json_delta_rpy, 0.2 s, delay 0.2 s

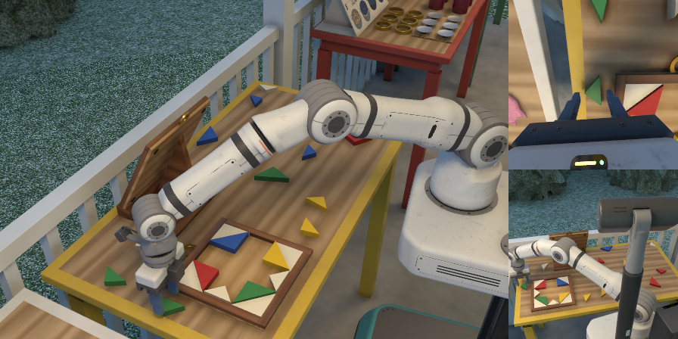R 599 470 38, 0 0 -100, -6 -100 0, 49. Base. Camera 142 1140 960, 29 -75 -60, -94 -35 -1

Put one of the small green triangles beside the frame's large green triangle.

{"arm": {"position": {"x": -1.4, "y": 1.6, "z": -7.0}, "grip": 0.38}}
